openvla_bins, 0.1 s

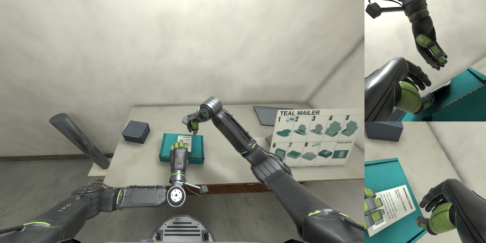R 56 52 647, 8 78 63, -51 -51 69, 16, tips 15 31 125, 21 63 126, 4 62 126, -13 63 121, -27 65 109. L 7 135 613, 5 -19 98, -4 98 19, 16, tips 15 -31 124, 21 -62 126, 4 -62 125, -13 -62 121, -27 -65 109. Base. Head 0 46. Camera 1449, 0 -69 -72

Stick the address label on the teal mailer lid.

123 133 128 128 128 128 42 128 128 128 128 128 128 128 128 128 128 128 128 128 128 128 128 128 128 128 128 128 42 128 128 128 128 128 128 128 128 128 128 128 128 128 128 128 128 128 128 128 128
